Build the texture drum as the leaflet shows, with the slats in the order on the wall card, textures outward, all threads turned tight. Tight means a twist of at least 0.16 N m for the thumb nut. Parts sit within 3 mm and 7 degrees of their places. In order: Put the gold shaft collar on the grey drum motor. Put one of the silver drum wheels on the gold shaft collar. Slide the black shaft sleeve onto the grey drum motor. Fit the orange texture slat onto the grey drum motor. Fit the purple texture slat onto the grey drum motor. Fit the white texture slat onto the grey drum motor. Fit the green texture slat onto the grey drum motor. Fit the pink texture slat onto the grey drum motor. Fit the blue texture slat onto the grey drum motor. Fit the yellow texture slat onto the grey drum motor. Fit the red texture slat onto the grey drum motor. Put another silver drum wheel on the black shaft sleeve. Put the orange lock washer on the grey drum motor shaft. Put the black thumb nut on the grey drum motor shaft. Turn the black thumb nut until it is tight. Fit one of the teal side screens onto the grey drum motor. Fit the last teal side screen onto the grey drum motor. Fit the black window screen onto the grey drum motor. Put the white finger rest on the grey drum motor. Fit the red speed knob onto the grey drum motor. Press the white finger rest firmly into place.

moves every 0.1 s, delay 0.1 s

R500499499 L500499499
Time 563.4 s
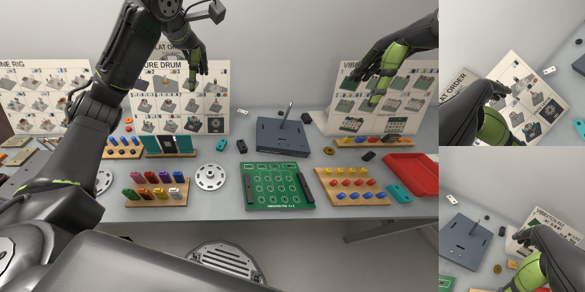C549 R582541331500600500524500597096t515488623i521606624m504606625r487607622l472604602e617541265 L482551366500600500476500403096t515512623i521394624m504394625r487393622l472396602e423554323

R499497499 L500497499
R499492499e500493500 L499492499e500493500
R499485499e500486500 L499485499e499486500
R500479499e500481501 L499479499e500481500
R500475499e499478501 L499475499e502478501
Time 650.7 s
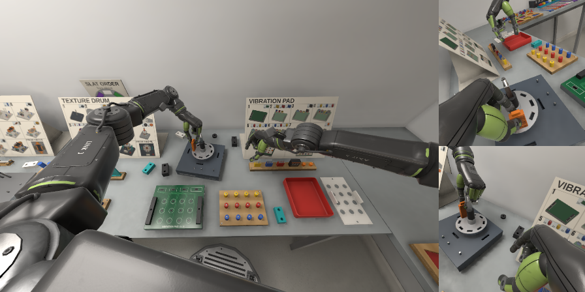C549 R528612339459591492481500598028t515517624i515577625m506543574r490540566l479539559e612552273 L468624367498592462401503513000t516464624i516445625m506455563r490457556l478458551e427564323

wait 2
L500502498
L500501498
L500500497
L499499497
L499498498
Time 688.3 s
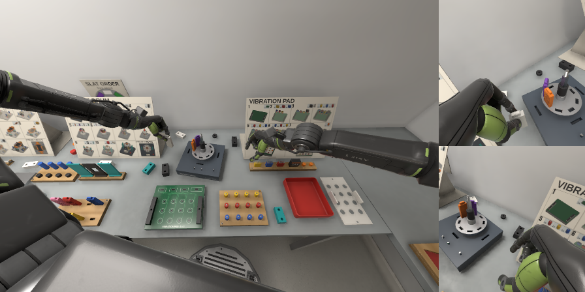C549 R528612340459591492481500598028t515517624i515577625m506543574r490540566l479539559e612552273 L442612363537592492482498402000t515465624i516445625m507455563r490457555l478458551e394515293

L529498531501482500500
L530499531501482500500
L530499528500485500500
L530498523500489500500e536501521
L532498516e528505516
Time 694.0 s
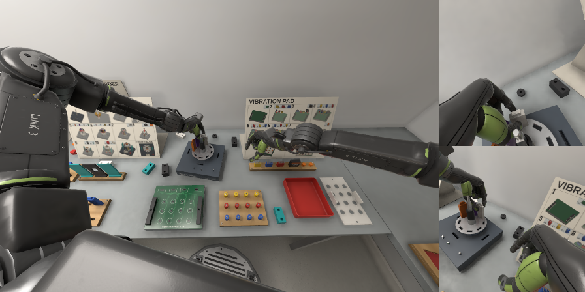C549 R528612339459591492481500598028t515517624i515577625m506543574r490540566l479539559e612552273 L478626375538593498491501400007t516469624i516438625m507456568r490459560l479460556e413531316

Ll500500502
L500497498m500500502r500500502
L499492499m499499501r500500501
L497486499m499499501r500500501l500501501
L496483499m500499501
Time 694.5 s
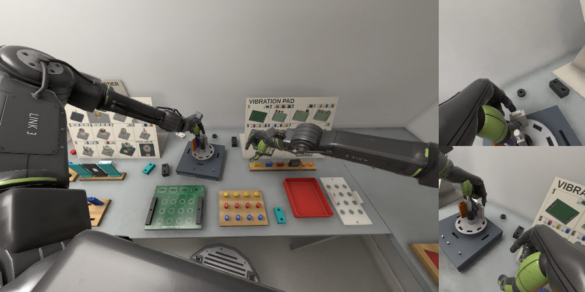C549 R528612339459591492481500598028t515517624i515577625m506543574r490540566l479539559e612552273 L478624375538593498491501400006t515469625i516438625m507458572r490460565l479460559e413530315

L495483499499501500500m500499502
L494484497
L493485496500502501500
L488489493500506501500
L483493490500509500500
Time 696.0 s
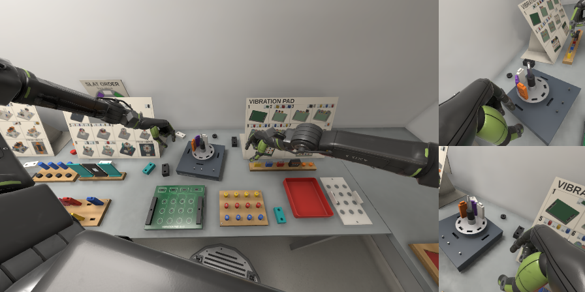C549 R528612339459591492481500598028t515517624i515577625m506543574r490540566l479539559e612552273 L443613353529593476436501423014t515474625i515433625m506457574r490460566l478461560e397516297

L469499479500518501500
L469499478500518500500
L470498478499518500500
L471498478499518501500
L471498478500518501500
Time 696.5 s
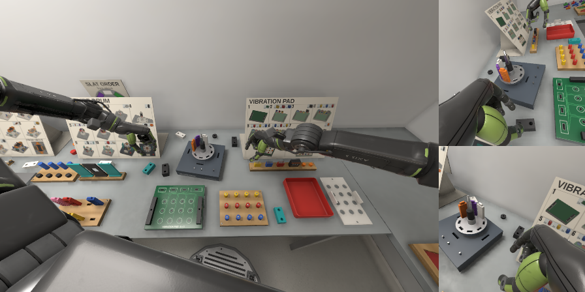C549 R528612339459591492481500598028t515517624i515577625m506543574r490540566l479539559e613552273 L425613341520593468414501449014t515474625i515433625m506457574r490460566l478461560e392518293

L472498479500518500500
L473498481500518500500
L474499482499518500500
L476500482499518500500
L477501481500518501500
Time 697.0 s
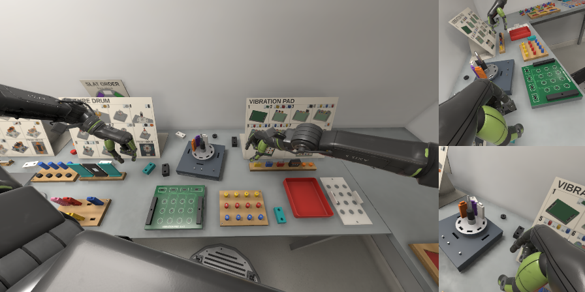C549 R528612340459591492481500598028t515517624i515577625m506543574r490540566l479539559e613552273 L409613331508593463402501480014t515474625i515433625m506457574r490460566l478461560e389521291

L478502482500517501500
L479503484500517500500
L480503485500518500500
L481502485500518500500
L480502485499518501500
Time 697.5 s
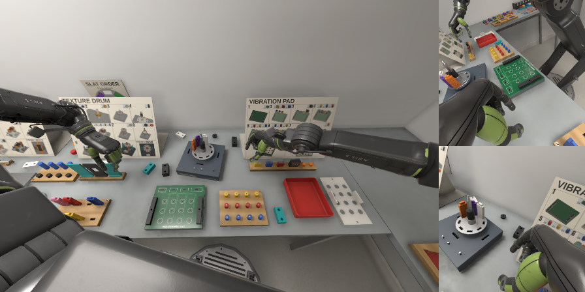C549 R529612340459591492481500598028t515517624i515577625m506543574r490540566l479539559e613552273 L396615322495593463401500514014t515474625i515433625m506457574r490460566l478461560e388524291

L479503484499518501500
L480502484500518500500
L480501483500518500500
L480501483500518500500
L479502483500517500500
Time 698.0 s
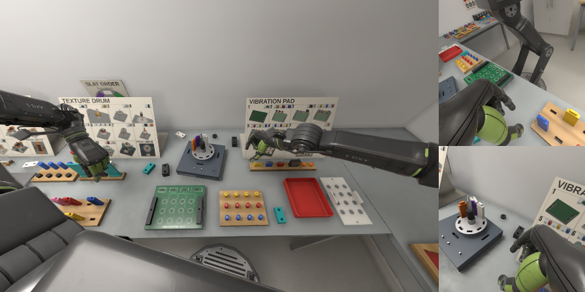C549 R529612340459591492481500598028t515517624i515577625m506543574r490540566l479539559e613552273 L384617314483593467412501547014t515474625i515433625m506457574r490460566l478461560e387524291

L479502483500517501500
L480501484500518501500
L480501484500518500500
L480501483500518500500
L481502483500518501500
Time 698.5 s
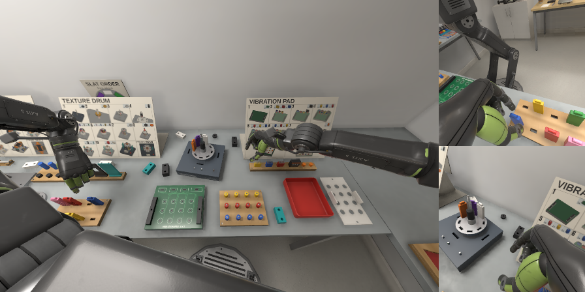C549 R529612340459591492481500598028t515517624i515577625m506543574r490540566l479539559e613552273 L372618305473593475432500573014t515474625i515433625m506457574r490460566l478461560e386523289

L480502484500518501500
L480501484500517500500
L479501484500517500500
L479501484500518500500
L479501483500518500500
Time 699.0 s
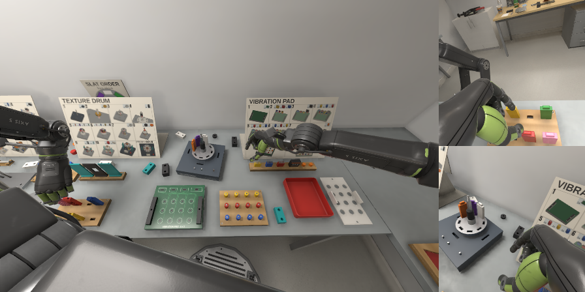C549 R529612340459591492481500598028t515517624i515577625m506543574r490540566l479539559e613552273 L360620297466593485460500592014t515474625i515433625m506457574r490460566l478461560e386519285

L479502483500517501500
L481503484500516501500
L485503487500513500500
L489504490500510500500
L492509492500507501500
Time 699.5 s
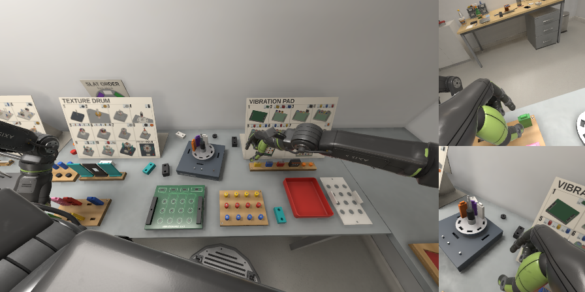C549 R529612340459591492481500598028t515517624i515577625m506543574r490540566l479539559e613552273 L349622290463593496490500599014t515474625i515433625m506457574r490460566l478461560e386516283

L496514494500505501500
L499516496
L500515497
L500508498
L501502499
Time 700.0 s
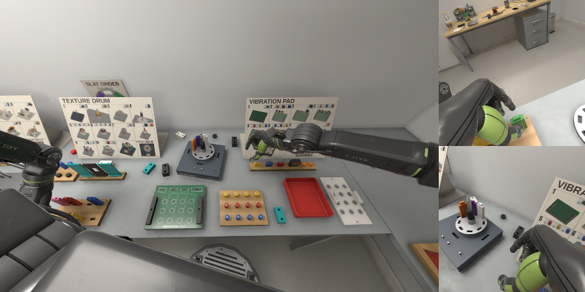C549 R529612340459591492481500598028t515517624i515577625m506543574r490540566l479539559e613552273 L346630288462593499498500600014t515474625i515433625m506457574r490460566l478461560e384521283

hold
hold
L501501498500499500500
L501504498
L502506498500498499500
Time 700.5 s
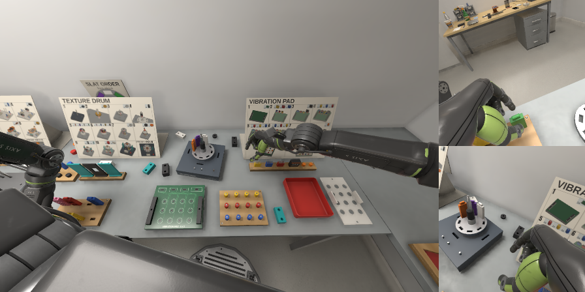C549 R529612340459591492481500598028t515517624i515577625m506543574r490540566l479539559e613552273 L347631288462593499498500600014t515474625i515433625m506457574r490460566l478461560e383522284

L503507498
L502506498501498500500
L502505498
L502503498
hold
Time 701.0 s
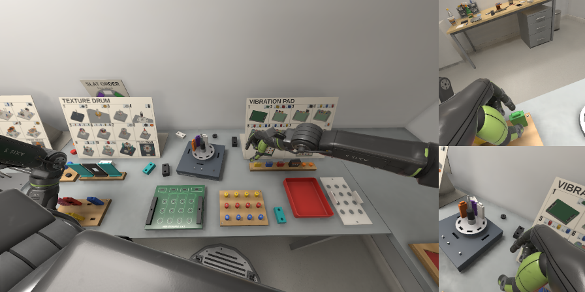C549 R529612340459591492481500598028t515517624i515577625m506543574r490540566l479539559e613552273 L347635287463593498494500600014t515474625i515433625m506457574r490460566l478461560e382525283

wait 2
Lt500493500i500504500
hold
Lt500493500i500505500
Lt500494500i500505500
Lt500495500i500505500
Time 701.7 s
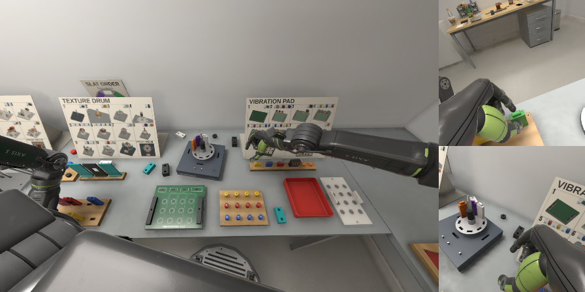C549 R529612340459591492481500598028t515517624i515577625m506543574r490540566l479539559e613552273 L348635287463593498494500600006t515468625i516437625m506457574r490460566l478461560e382526283

Lt500495500i500505500
Lt500498500
Lt501488496i502511496m500500499r500500499l501500499
Lt503477490i504521490m500500497r500500497l501500497
Lt504469484i506529485
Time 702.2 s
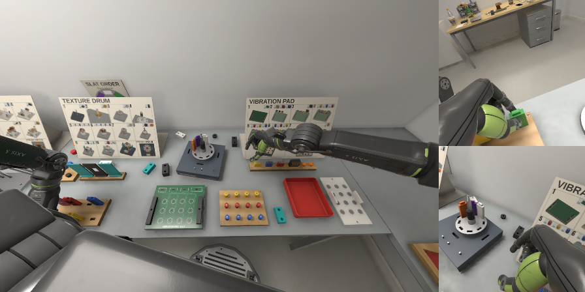C549 R529612340459591492481500598028t515517624i515577625m506543574r490540566l479539559e613552273 L348635287463593498494500600000t515463625i516441626m506457574r490460566l479461560e382526283

Lt504470485m500500497r500500497l501500497
Lm500500497r500500497l501500497
Lm500500497
Lm500500497r500500497l500500498
hold
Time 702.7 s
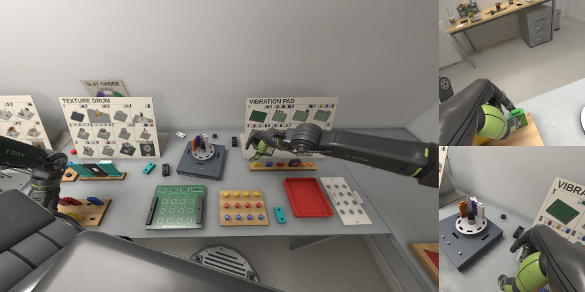C549 R529612340459591492481500598028t515517624i515577625m506543574r490540566l479539559e613552273 L348635287463593498494500600000t515462624i516442625m506456569r490460561l480461555e382526283

Lm500500497r500499497l500499498
Le493505490
Lm500500497r500499498l500499498e489508483
Le489509483
Lm500499498r500499499l500499499e490509484
Le490510485
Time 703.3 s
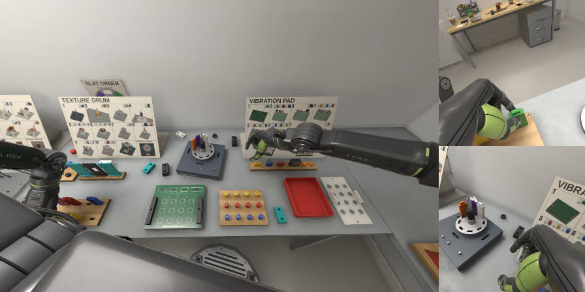C549 R529612340459591492481500598028t515517624i515577625m506543574r490540566l479539559e613552273 L348635287463593498494500600000t515462624i516442625m506456565r490459557l479460552e378527278

Le491510486
Lm500500499r499499499l500499500e493509487
Le494510488
L500498499
L500494499e498501495
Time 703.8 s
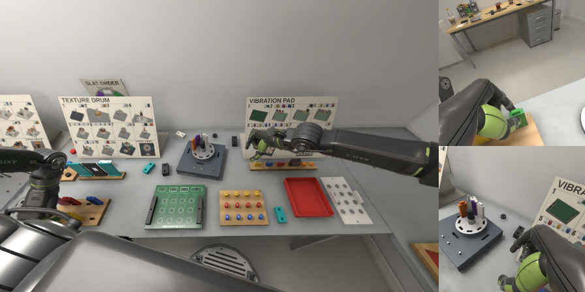C549 R529612340459591492481500598028t515517624i515577625m506543574r490540566l479539559e613552273 L348634287463593498494500600000t515461624i516442625m506455563r490458556l478458551e374531270

L500490499
L501490499
L501489498
L501485499
L501479499
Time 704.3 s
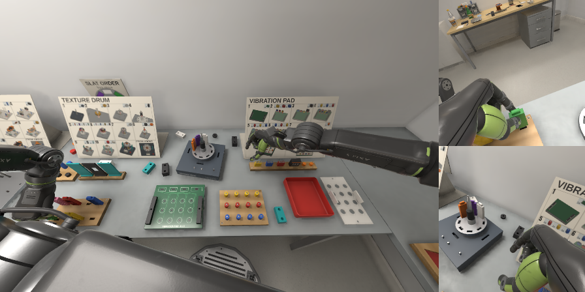C549 R529612340459591492481500598028t515517624i515577625m506543574r490540566l479539559e613552273 L347631287463593498495500600000t515461624i516442625m507455563r490458556l478458551e374529268

L501473499500499500500
L502470500500498500500
L506471502500495500500
L511476504500491500500
L516484506499488500500
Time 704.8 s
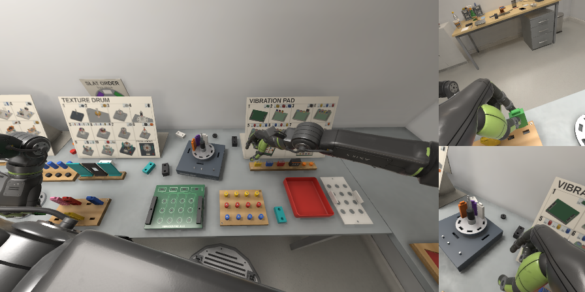C549 R529612340459591492481500598028t515517624i515577625m506543574r490540566l479539559e613552273 L348617288463593497491500600000t515461624i516442625m507455563r490458556l478458551e377519266

L519491508499486500500
L521496508500484500500
L523498509500483500500
L523498510500483500500
L523498510500482500500
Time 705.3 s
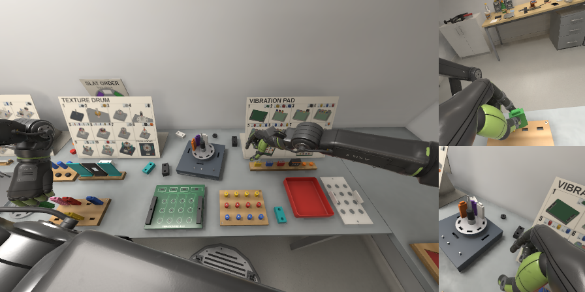C549 R529612340459591492481500598028t515517624i515577625m506543574r490540566l479539559e613552273 L359613292465593486464501593000t515461624i516442625m507455563r490458556l478458551e377522268

L523498510500482500500
L523499510500482500500
L523498510500482500500
L522498509500483499500
L523498509500483499500
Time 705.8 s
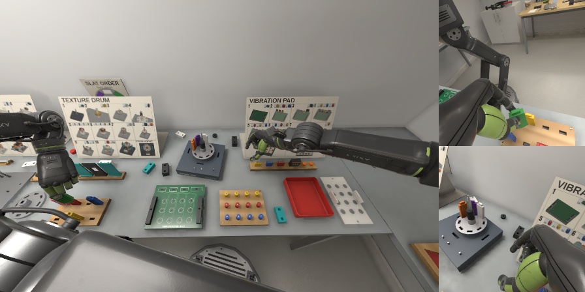C549 R529612340459591492481500598028t515517624i515577625m506543574r490540566l479539559e613552273 L371612298472593475435501576000t515461624i516442625m507455563r490458556l478458551e375529270

L524498510500482500500
L523498509500482500500
L523498509500482500500
L524498509500483500500
L526498510500482500500
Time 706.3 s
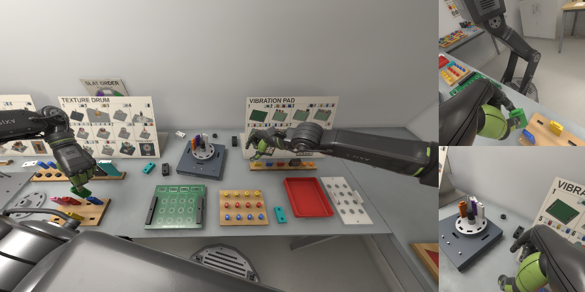C549 R529612340459591492481500598028t515517624i515577625m506543574r490540566l479539559e613552273 L384612303482592466413502550000t515461624i516442625m507455563r490458556l478458551e374533271

L529497511501482499500
L532497512501483499500e497508498
L536497515500483499500e496515498
L539497517500484499500e497518501
L540497517500486499500e497521501
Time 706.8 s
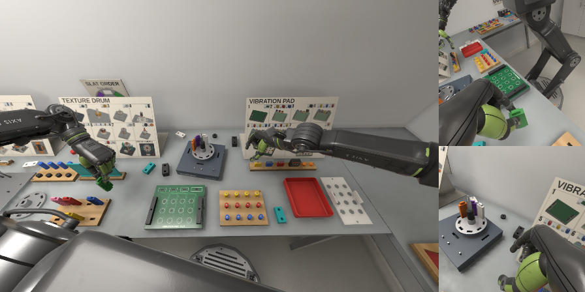C549 R529612340459591492481500598028t515517624i515577625m506543574r490540566l479539559e613552273 L401611311495592462402502519000t515461624i516442625m507455563r490458556l478458551e373537270

L540496517500487500500e497529502
L540496517501488500500
L540497516501488499500e502558502
L541496516500488499500
L542495515500489500500
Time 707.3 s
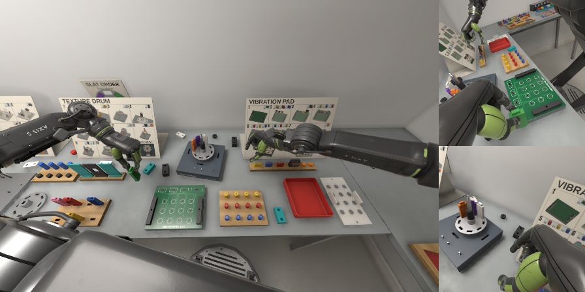C549 R529613340459591492481500598028t515517624i515577625m506543574r490540566l479539559e613552273 L423611321505592462400503494000t515461624i516442625m507455563r490458556l478458551e372560271

L540497515500489500500
L540497516501488499500
L540497516501488499500
L540496515500489499500
L541495514500489499500
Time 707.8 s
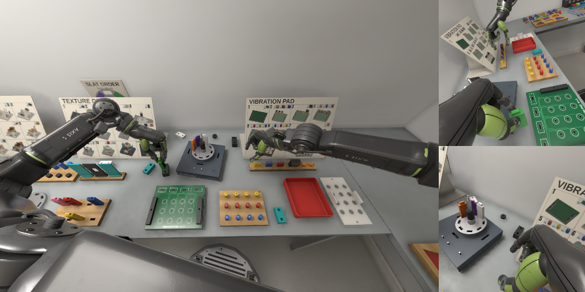C549 R528613340459591492481500598028t515517624i515577625m506543574r490540566l479539559e612552273 L446609330513592464404504473000t515461624i516442625m507455563r490458556l478458551e379576279

L542496514501488499500
L540497514501488499500
L536498513501490500500
L524499508501493500500
L512498504
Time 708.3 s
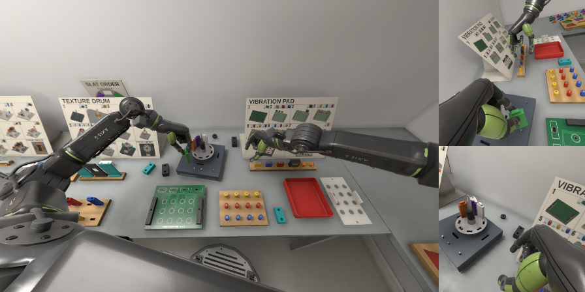C549 R528613340459591492481500598028t515517624i515577625m506543574r490540566l479539559e612552273 L467608339521592468411504454000t515461624i516442625m507455563r490458556l478458551e388584289

L507498502500498500500
L507499501500497500500
L510498501501498499500e502498506
L513497501e495477511
L509498502501498500500e488457510
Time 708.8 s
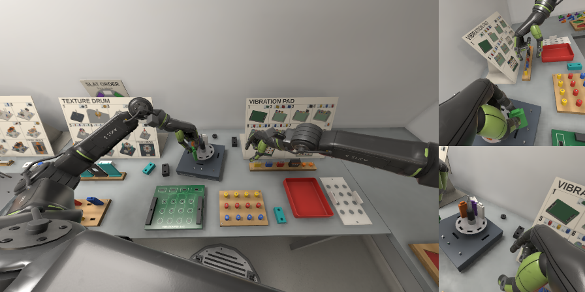C549 R528612340459591492481500598028t515517624i515577625m506543574r490540566l479539559e612552273 L473607341524592469414505450000t515461624i516442625m507455563r490458556l478458551e391585292

L506498503500497500500e489454508
L506499502500497499500e494461508
L507499503500496499500e498466508
L509498505500496500500e503466511
L512499507500496500500e508467514
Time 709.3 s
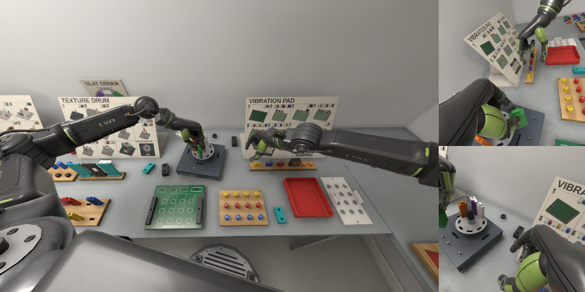C549 R528612339459591492481500598028t515517624i515577625m506543574r490540566l479539559e612552273 L478607343525592470416506446000t515461624i516442625m507455563r490458556l478458551e387563297

L513500508500496500500e511470515
Re499499502 L513499510501497500500e514474514
L516501516501497500500e518484517
L518503522500497500500e523495520
L518503525500498500500
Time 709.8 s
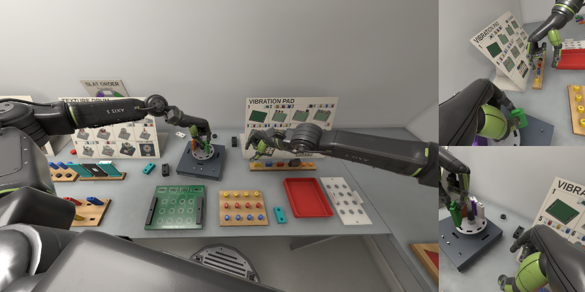C549 R528612339459591492481500598028t515517624i515577625m506543574r490540566l479539559e612552273 L485608350527592472420506441000t515461624i516442625m507455563r490458556l478458551e393549305

L515503527
L511504528
L506507526
L499508521
L492509516
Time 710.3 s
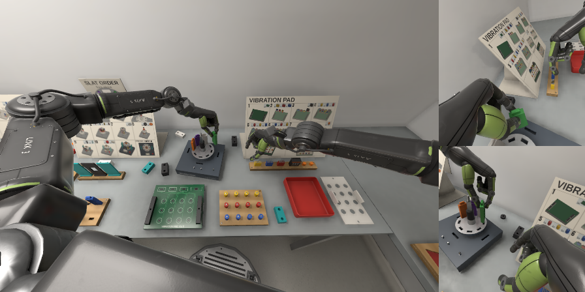C549 R528611339459591492481500598028t515517624i515577625m506543574r490540566l479539559e612551273 L491609365528592472421506439000t515461624i516442625m507455563r490458556l478458551e404550314

L488509510
L487508505
L490508503t504472487i506529485r500499500
L495509501
L498510499
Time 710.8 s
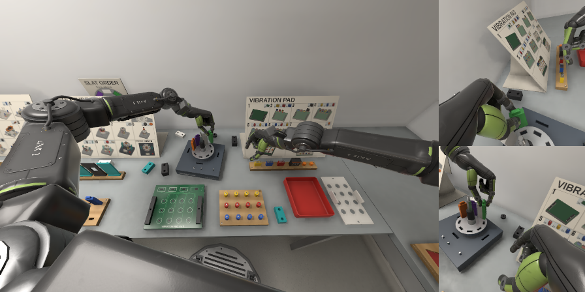C549 R528611339459591492481500598028t515517624i515577625m506543574r490540566l479539559e612551273 L486615371528592473421506439000t515461624i516442625m507455563r490458556l478458551e406555314

L500509498
hold
hold
hold
L500499499
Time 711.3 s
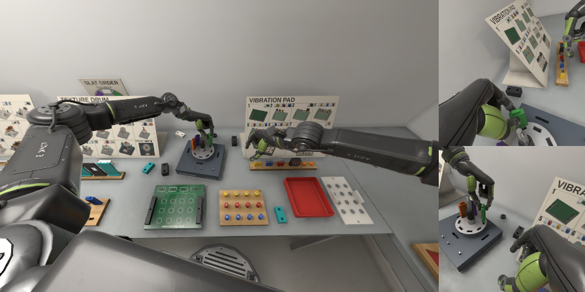C549 R528611339459591492481500598028t515517624i515577625m506543574r490540566l479539559e612551273 L485619371528592473421506439000t515461624i516442625m507455563r490457556l478458551e406557314

L500499499500500501500
L501501499500499502500
L501503500499499502500
L500504500
L500503500500500501500
L500502499
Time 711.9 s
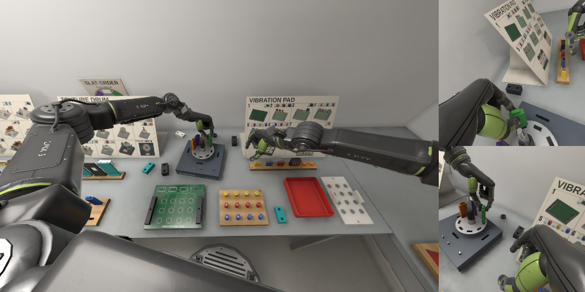C549 R528611339459591492481500598028t515517624i515577625m506543574r490540566l479539559e612551273 L485620371526592472421504438000t515461624i516442625m507455563r490457556l478458551e407557315

L500503499
L500503499
L500503499
L500503499
L501503499
